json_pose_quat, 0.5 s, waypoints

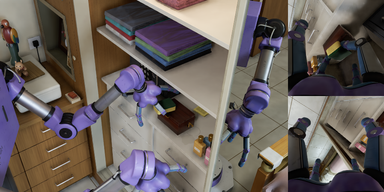R 677 -155 116, 28 35 -89, 88 27 38, 195, tips 0 -110 179, 109 0 179, 0 109 179, -109 0 179. L 729 278 129, 47 21 -85, -42 91 0, 45, tips 0 33 178, 116 0 177, 0 -32 177, -115 0 177. Camera 550 -926 1166, 7 78 -62, 100 -9 0
{"right": {"position": [0.677, -0.155, 0.116], "rotation": [0.013, 0.557, 0.798, 0.231], "gripper": 0.195, "thumb": [0.000, -0.110, 0.179], "index": [0.109, 0.000, 0.179], "middle": [0.000, 0.109, 0.179], "ring": [-0.109, 0.000, 0.179]}, "left": {"position": [0.729, 0.278, 0.129], "rotation": [0.264, -0.205, 0.941, 0.056], "gripper": 0.045, "thumb": [0.000, 0.033, 0.178], "index": [0.116, 0.000, 0.177], "middle": [0.000, -0.032, 0.177], "ring": [-0.115, 0.000, 0.177]}}

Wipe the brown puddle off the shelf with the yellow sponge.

{"right": {"rotation": [0.014, 0.557, 0.798, 0.230]}, "left": {"position": [0.668, 0.385, 0.117], "rotation": [0.273, -0.236, 0.930, 0.072], "gripper": 0.030, "thumb": [0.000, 0.030, 0.176], "middle": [0.000, -0.027, 0.175]}}
